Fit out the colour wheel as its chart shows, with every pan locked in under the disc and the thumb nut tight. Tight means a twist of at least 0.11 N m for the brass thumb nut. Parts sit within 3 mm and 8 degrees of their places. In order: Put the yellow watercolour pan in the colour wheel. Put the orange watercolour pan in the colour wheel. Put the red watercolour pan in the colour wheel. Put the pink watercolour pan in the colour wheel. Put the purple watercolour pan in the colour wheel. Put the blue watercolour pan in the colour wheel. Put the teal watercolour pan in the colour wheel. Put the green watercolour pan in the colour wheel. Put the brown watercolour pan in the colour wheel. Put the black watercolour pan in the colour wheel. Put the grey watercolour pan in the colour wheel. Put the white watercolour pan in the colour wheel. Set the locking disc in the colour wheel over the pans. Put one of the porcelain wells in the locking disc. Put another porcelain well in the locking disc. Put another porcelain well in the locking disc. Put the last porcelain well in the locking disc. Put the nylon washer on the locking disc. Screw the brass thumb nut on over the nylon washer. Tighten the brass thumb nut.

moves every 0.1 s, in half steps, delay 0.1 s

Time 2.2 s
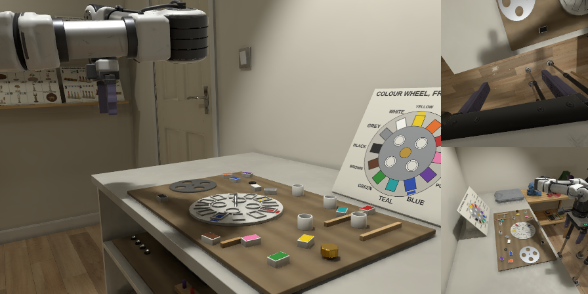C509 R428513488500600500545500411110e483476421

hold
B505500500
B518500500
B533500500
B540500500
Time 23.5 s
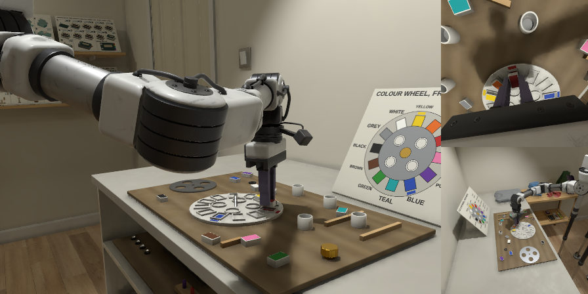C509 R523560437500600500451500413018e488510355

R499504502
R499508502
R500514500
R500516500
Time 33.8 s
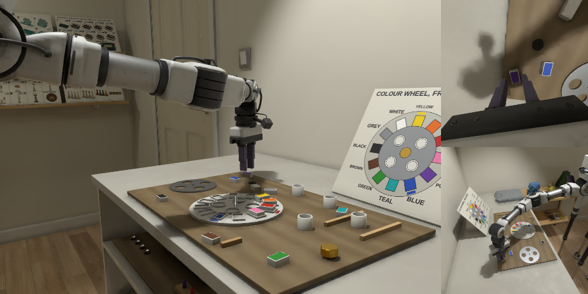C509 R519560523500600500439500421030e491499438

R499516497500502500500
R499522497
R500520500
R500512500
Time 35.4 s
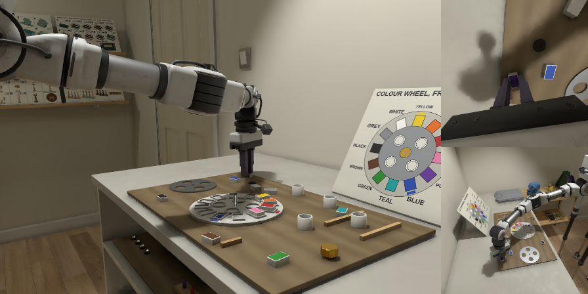C509 R519564523500600500439500421018e490501437

R495442458500472500500
R489452420500446500500e544488406
R487472386500424500500e547496370
R484488369497412501500e537504363
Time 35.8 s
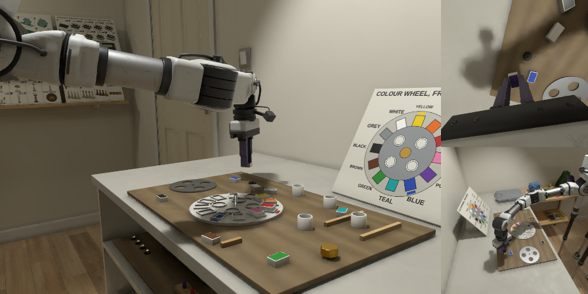C509 R518554512501600501459501409018e495498427

R481500359497406501500e525510355
R481502359497406501500e515506359
R481502359497406503500e504500359
R481500359497404503500e493496362
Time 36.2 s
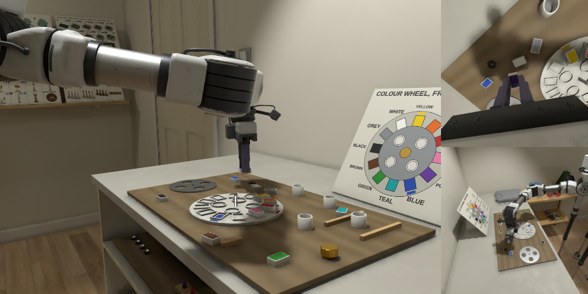C509 R514554485501600501521501402018e501499399

R481500359497404501500e482494362
R481502359499404502500e473492364
R481502359499406502500e462490368
R481502359497406501500e451486367
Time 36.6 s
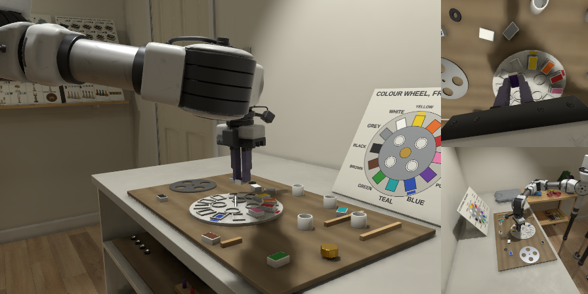C509 R511554457501600501577500436018e498498371

R482506364497408501500e442482372
R482514373497412501500e438486387
R487528408499436502500e447498418
R493536448499464502500e467508456
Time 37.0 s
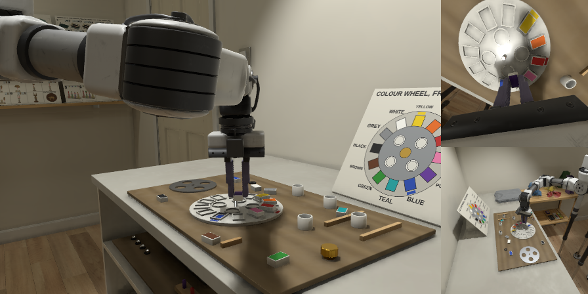C509 R507555431500600500600500491018e488495346

R497530479499486502500e487506485
Re495504496
hold
hold
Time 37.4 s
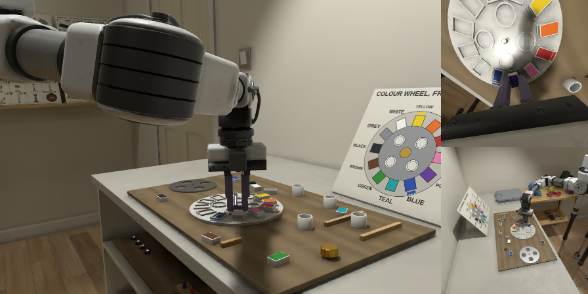C509 R507560427500600500600500501018e483496340

R502502501
R502504501
R502506501
R500506500
R500510500
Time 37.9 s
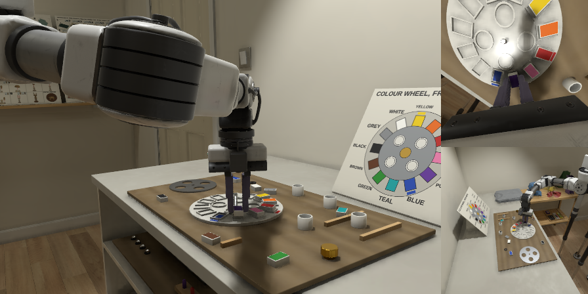C509 R507560427500600500600500501018e483497340

R500512500
hold
R500504500
hold
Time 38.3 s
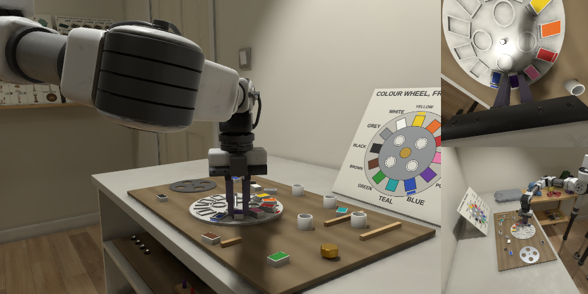C509 R507562427500600500600500501018e483498341

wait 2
R501500498500500500515
R501500498500500500506
hold
R500500500
hold
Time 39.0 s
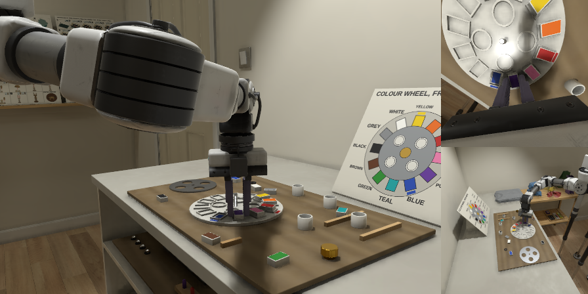C509 R507562427500600500600500501027e483498340

hold
hold
hold
R501480503
R499462511500498500500
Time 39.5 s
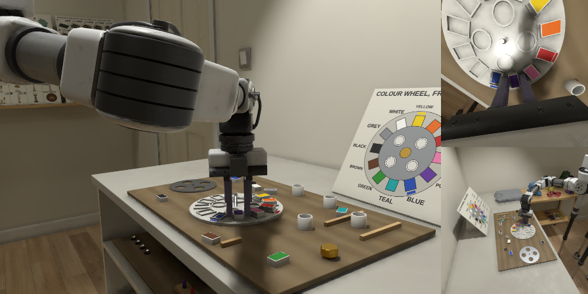C509 R507562427500600500600500501024e483498340

R501460545500490500500
R502472582500482500506e551484570
R503486614500474500500e563490602
R502496629500472500500e562494619
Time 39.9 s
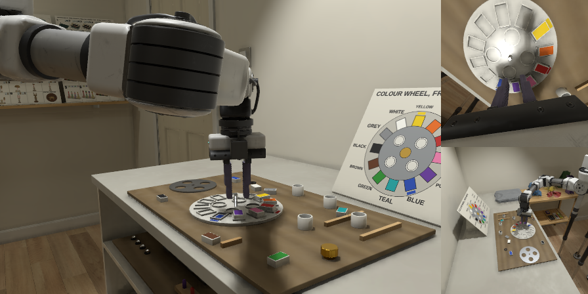C509 R507555438500600500600500509024e488495347

R503500636500470500500e554500626
R503500636501470498500e544498633
R503500636501468498500e533496632
R503500636501468498500e523496632
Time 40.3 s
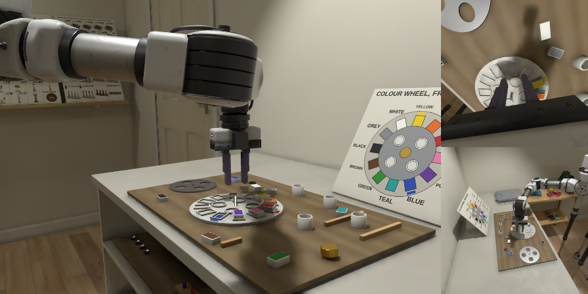C509 R508555465500600499595500530030e499494372

R505500637501470498500e513496634
R505500637503470499500e503496631
R504504634502470501500e492498631
R503510623500472500500e484496625
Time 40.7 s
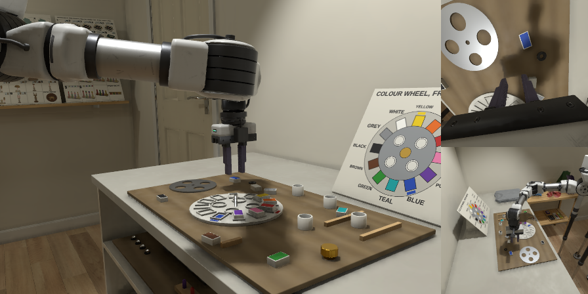C509 R509555492500600500587501550030e502493399

R503522589501480498500
R502530552501488498500
R504524520
R502512505
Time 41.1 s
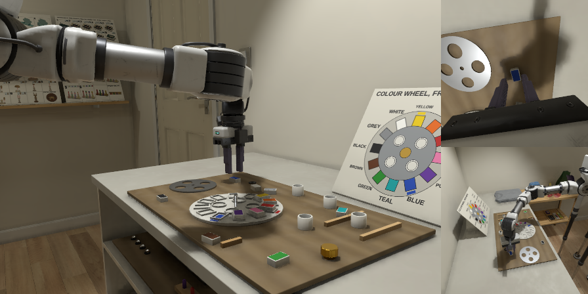C509 R509560508499600499580501560030e499494419

R503502499
hold
hold
hold
R502508501
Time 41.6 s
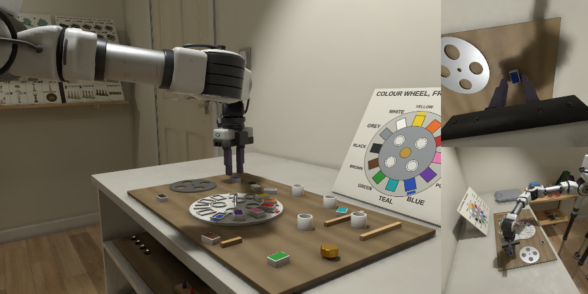C509 R509560508500600499580501560030e499495419

R502518501
R502522501
R500520500
hold
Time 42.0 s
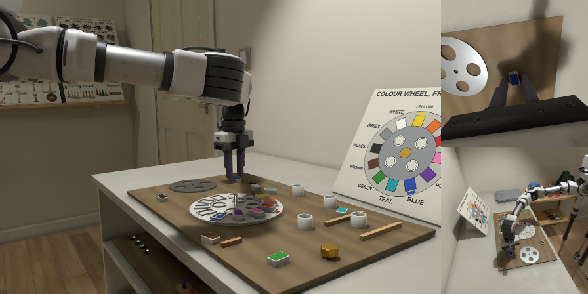C509 R509563508500600499580501560030e498496419

hold
R500500500
R500500500501500498470
hold
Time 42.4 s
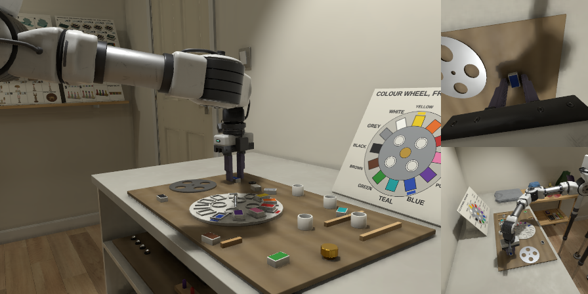C509 R509564508500600499580500560030e498497420

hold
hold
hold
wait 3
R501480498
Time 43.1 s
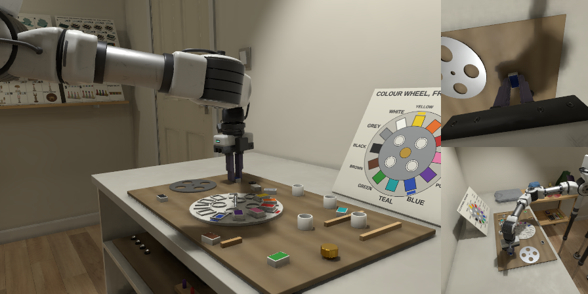C509 R509564508501600500580500560018e498497419

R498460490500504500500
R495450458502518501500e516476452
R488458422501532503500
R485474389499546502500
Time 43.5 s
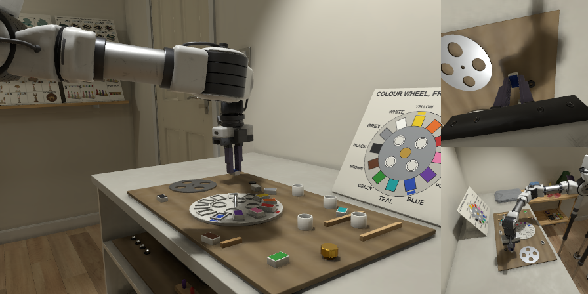C509 R508557503501600500584499554018e500494416

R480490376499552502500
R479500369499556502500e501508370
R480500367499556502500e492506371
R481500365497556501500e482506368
